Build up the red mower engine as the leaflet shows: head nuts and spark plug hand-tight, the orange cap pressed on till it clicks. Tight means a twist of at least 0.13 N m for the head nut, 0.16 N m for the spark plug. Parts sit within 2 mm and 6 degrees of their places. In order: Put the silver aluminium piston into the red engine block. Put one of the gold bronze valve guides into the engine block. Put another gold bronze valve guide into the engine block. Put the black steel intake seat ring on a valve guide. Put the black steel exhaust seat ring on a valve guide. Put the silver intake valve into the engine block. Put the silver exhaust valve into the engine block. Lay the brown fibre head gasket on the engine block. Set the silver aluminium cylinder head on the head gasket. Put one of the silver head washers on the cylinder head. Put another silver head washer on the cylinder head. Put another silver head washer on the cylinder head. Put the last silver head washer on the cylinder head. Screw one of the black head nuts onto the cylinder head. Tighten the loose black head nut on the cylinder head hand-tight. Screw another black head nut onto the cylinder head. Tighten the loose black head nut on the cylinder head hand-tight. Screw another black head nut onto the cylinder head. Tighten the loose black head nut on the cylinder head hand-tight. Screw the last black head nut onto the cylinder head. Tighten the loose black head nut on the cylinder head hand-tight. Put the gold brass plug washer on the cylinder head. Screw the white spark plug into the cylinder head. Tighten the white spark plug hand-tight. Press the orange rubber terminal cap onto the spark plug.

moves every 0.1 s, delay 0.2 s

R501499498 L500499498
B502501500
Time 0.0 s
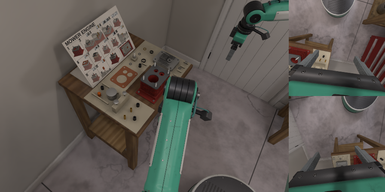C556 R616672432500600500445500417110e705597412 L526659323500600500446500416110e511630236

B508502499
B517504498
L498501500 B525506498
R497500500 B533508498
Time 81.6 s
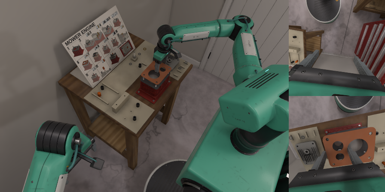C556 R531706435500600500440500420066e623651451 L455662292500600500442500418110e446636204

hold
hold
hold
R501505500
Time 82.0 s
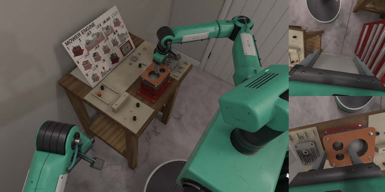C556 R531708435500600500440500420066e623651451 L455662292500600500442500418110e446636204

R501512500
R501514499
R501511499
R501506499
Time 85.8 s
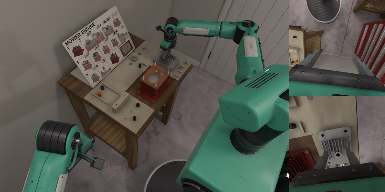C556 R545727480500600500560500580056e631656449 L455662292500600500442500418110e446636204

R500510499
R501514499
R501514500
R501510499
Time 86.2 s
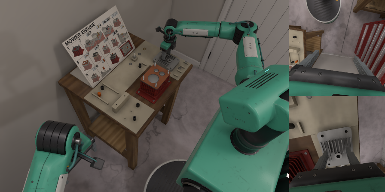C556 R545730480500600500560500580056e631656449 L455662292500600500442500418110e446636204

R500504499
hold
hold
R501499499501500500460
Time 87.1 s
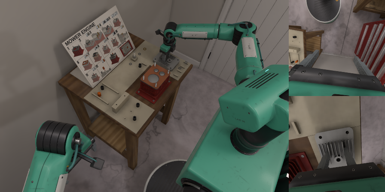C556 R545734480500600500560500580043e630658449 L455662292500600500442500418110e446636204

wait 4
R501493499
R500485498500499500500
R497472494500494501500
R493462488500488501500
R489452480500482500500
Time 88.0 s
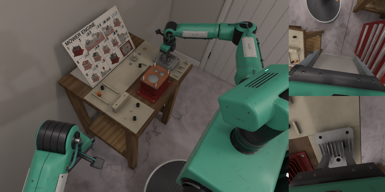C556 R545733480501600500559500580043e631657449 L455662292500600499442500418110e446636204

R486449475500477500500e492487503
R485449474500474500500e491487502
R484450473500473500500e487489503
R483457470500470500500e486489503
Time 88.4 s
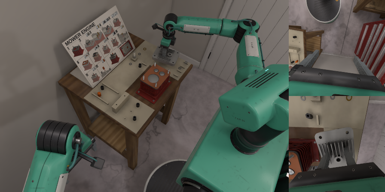C556 R541715473500600500536500593043e631653449 L455662292500600499442500418110e446636204

R480467466500466500500
R477480461500461500500
R475492457500457500500
R476497458500458500500
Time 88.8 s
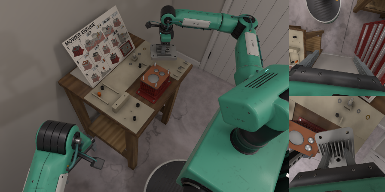C556 R533698460500600500490500600043e626649450 L455662292500600499442500418110e446636204

R478497461500461500500
R483497469500469500500e477496502
R489497479500479500500
R495496489500490500500
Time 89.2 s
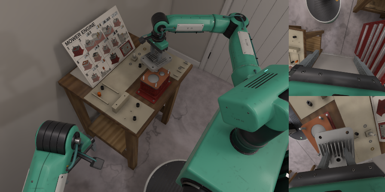C556 R523696444500600500438500579043e615649452 L455662292500600499442500418110e446636204

R500496496500497500500
hold
hold
R503497493
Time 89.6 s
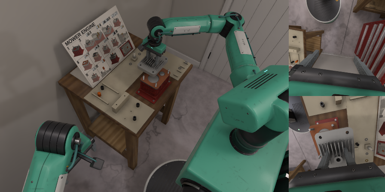C556 R519696437500600500419500559043e611648452 L455662292500600500442500418110e446636205

R505497485500501500500
R508497480
R509498478
R508499481
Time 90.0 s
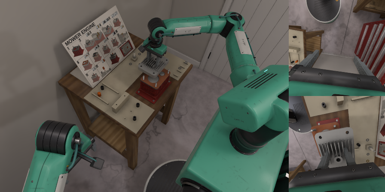C556 R520697435500600500419500559043e611648452 L455662292500600499442500418110e446636204

R506499486
R504500492
R501501497
R501501499
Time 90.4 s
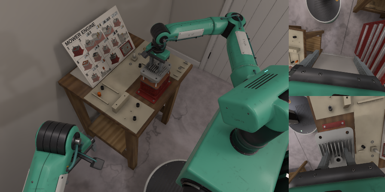C556 R523697427500600500420500559043e612648452 L455662292500600500442500418110e446636204

R501501499
R501501499
R501502498
hold
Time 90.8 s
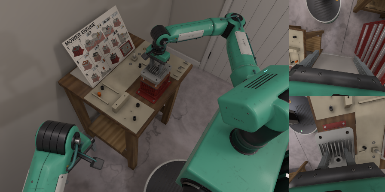C556 R523699426500600500420500559043e613649452 L455662292500600499442500418110e446636205

R501498499
hold
hold
R501503499
R501510499
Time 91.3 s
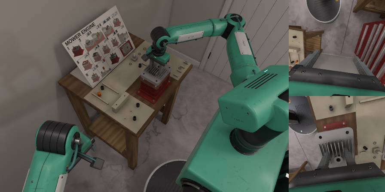C556 R523701425500600500420501559043e613650452 L455662292500600499442500418110e446636205

R501512499
R501509499
R500504499
R501502499500500500514
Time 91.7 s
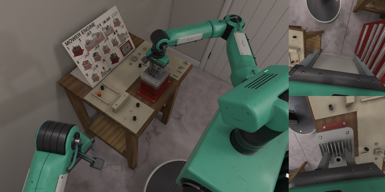C556 R523706425500600500420501559043e613651452 L455662292500600499442500418110e446636205

R501500499500500500508
hold
hold
hold
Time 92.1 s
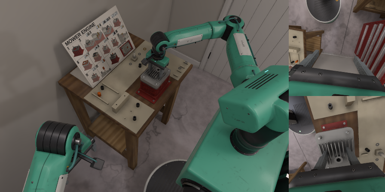C556 R523707425500600500420500559057e613652452 L455662292500600500442500418110e446636205

hold
R501492499
R501486499
R501484499e499491500
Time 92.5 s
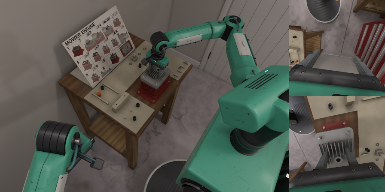C556 R523707425500600500420500559051e612652452 L455662292500600500442500418110e446636205

R499485503500500500479
R487490519
R474498536
R468509544
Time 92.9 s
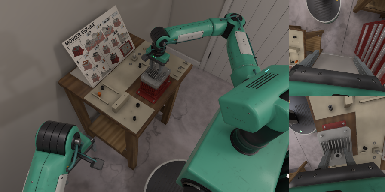C556 R522701427500600500419500559032e612649452 L455662292500600500442500418110e446636204

R467519545
R469528543501499501500
R471534540501499501500
R473538538e468512497
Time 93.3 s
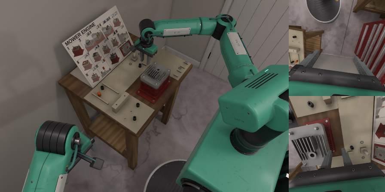C556 R508706446501600499419501559030e603651452 L455662292500600499442500418110e446636205

R473539538
R473538538
R475537534
R483532525
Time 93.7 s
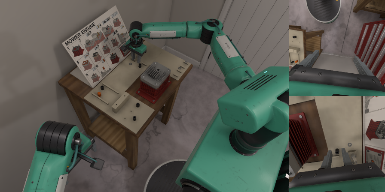C556 R496723463501600499419501559030e589657451 L455662292500600500442500418110e446637205

R491524514
R496513507
hold
hold
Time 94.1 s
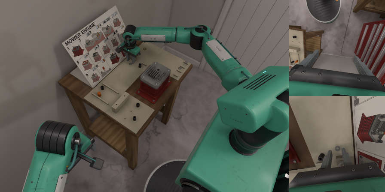C556 R489736472501600499419501559030e578663448 L455662292500600500442500418110e446636205

hold
R500506499
R500512498
R501511498
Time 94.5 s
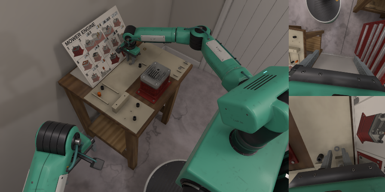C556 R488736473500600500419500559030e577664448 L455662292500600500442500418110e446636205

R501506499
R501503500
R501501500
R501501500500500500470
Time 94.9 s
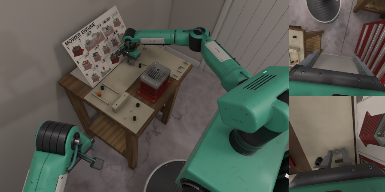C556 R488741472500600500419500559030e576666447 L455662292500600500442500418110e446636205

hold
hold
hold
hold
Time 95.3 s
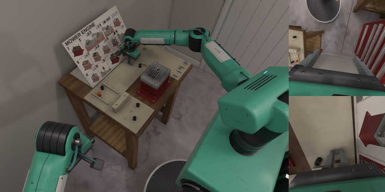C556 R488741472500600500419500559018e576666447 L455662292500600500442500418110e446636205

hold
R501495499
R502487497
R505477488
R510471476
R514466465
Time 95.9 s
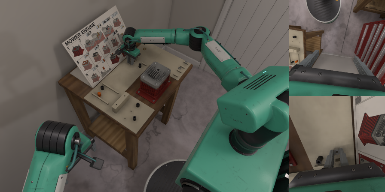C556 R488738472500600500419500559018e577665447 L455662292500600499442500418110e446636205

R517464456
R518464453
R518464453
R518464452
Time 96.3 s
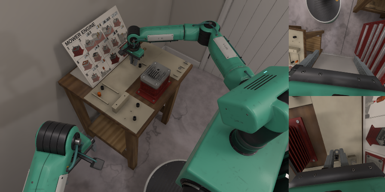C556 R495723455500600501419499559018e587659450 L455662292500600500442500418110e446636205

R518465451
R518469451e507486501 Le499500503
R518474453e503486500
R514487464
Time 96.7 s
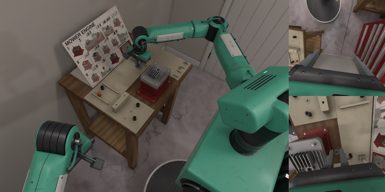C556 R502708434500600501419499559018e594653452 L455662292500600500442500418110e446636205

R509499476
R505502488
hold
hold
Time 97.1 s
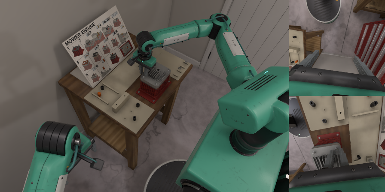C556 R507704421500600500419500559018e595650452 L455662292500600500442500418110e446636205

hold
R501501499
R501503499
R501504499
R501504499
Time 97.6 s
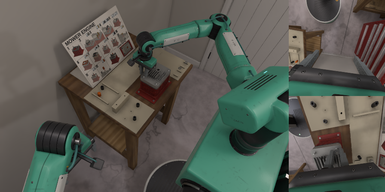C556 R507704421500600500419500559018e595650452 L455662292500600500442500418110e446636205

R501504500
R501505500
hold
hold
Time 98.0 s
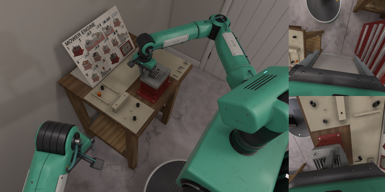C556 R507706420500600500419500559018e595651452 L455662292500600500442500418110e446636205

hold
R501501499
R501504499
R501504500
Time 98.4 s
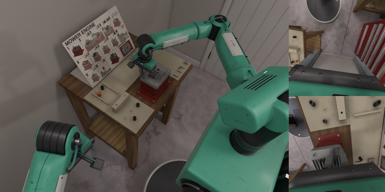C556 R507707420500600500419500559018e595651452 L455662292500600500442500418110e446636205

R501501500500500500515
R501500500500500500506
R501499499
hold
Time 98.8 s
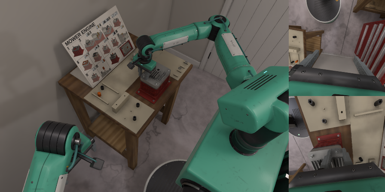C556 R507709421500600500419500559033e595652452 L455662292500600500442500418110e446636205

hold
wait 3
R501493500
R501486501
R501478506
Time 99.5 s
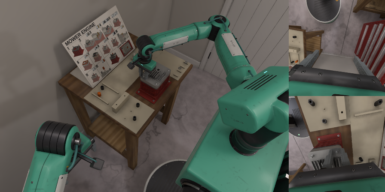C556 R507709420500600500419500559024e595652452 L455662292500600500442500418110e446636205

R501475515500500500506
R499489533
R498506549
R498516556
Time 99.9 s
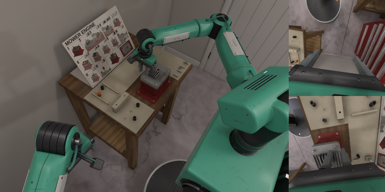C556 R507702422500600500419500559027e596649452 L455662292500600500442500418110e446636205

R498518555
R498519554e499506500
R498519555e495505500
R498519556e491506499
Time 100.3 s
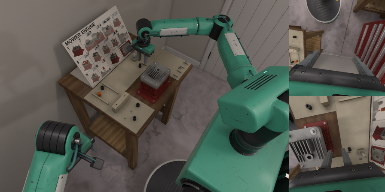C556 R506705444501600499419501559030e599652452 L455662292500600500442500418110e446636205

R498520555
R497523554
R497528551
R498535545
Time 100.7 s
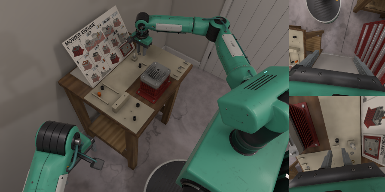C556 R505715471501600499419501559030e596654452 L455662292500600500442500418110e446637205

R499537536
R499533524
R499524513
R500513505
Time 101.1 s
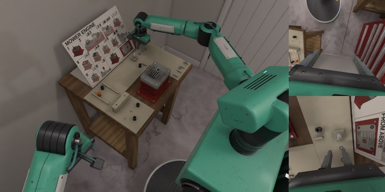C556 R504727490501600499419501559030e586661450 L455662292500600500442500418110e446636205

hold
hold
hold
R500506499
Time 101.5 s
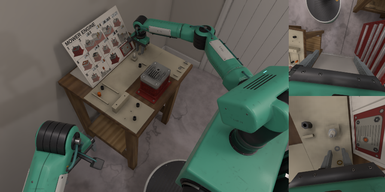C556 R503736496501600500419501559030e583664449 L455662292500600500442500418110e446636205

R499512499
R499511499
R500506499
R501502499
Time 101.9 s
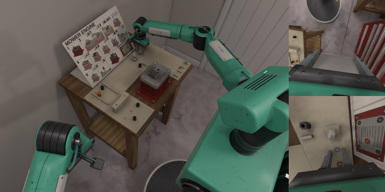C556 R503738495500600500419500559030e582666449 L455662292500600500442500418110e446637205

R502501499
R502501499500500500470
hold
hold
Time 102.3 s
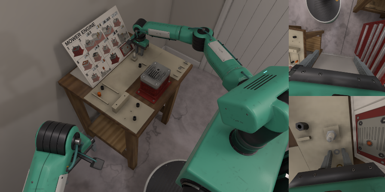C556 R503741495500600500419500559030e581667448 L455662292500600500442500418110e446636205

hold
hold
hold
R501494499
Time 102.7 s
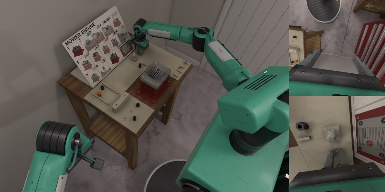C556 R503741495500600500419500559017e582667448 L455662292500600500442500418110e446637205

R502487498
R506478489
R510472477
R516468466
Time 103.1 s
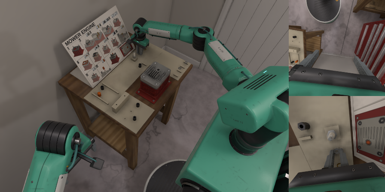C556 R503739495501600500419500559017e582666449 L455662292500600499442500418110e446637205

R519465458
R520465455
R520465454e530484502
R521465454499500500500
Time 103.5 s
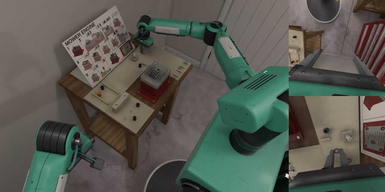C556 R509726482500600501419500559017e597659452 L455662292500600500442500418110e446637205

R520465454
R520468454
R520473456
R516485465
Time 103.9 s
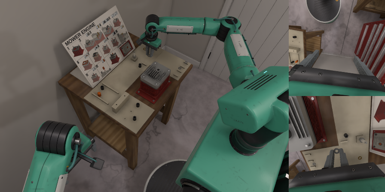C556 R518711462500600501419499559017e611653452 L455662292500600500442500418110e446637205

R511496476
R505500488
R502500496
hold
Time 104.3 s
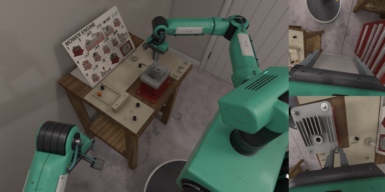C556 R524704447500600500419500559017e618651452 L455662292500600500442500418110e446637205

hold
R501501500
R500503500
R500503500
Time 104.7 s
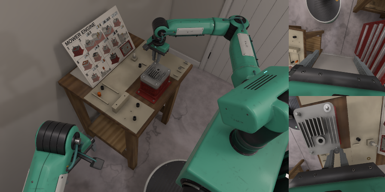C556 R525704446500600500419500559017e618652452 L455662292500600499442500418110e446637205

R501503499
R501504499
R501504499
hold
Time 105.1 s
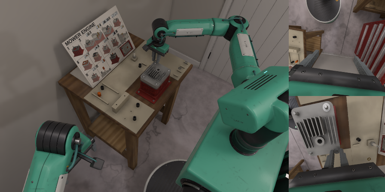C556 R525706446500600500419500559017e618652452 L455662292500600500442500418110e446637205

R501501499
hold
hold
R500501500
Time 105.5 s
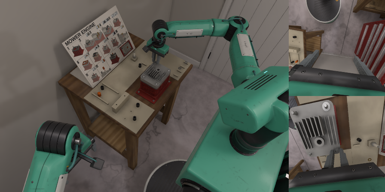C556 R525707446500600500419500559017e618653452 L455662292500600500442500418110e446637205

R500504500
R501503499
R501501499500500500514
R501500499500500500507
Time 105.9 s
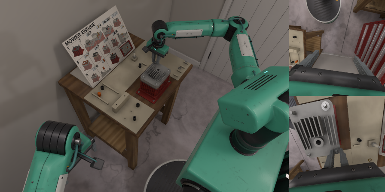C556 R524708446500600500419500559017e618653452 L455662292500600500442500418110e446637205

R501499499
hold
hold
hold
